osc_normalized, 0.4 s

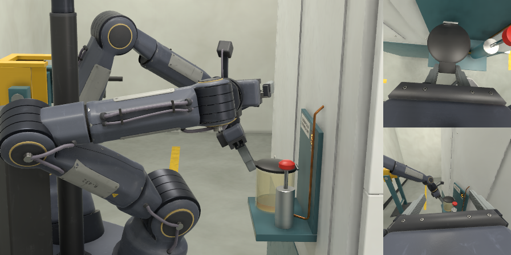R 223 -246 1300, 87 49 -7, 49 -86 12, 110. L 523 -28 1025, 34 -33 -88, -71 -71 0, 40. Camera -739 -1077 1542, 68 69 -25, 71 -70 1

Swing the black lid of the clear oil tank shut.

[0.000, 0.000, 0.000, 0.000, 0.000, 0.000, -1.00, 0.001, -0.001, -0.030, -0.005, 0.007, -0.002, 0.36]
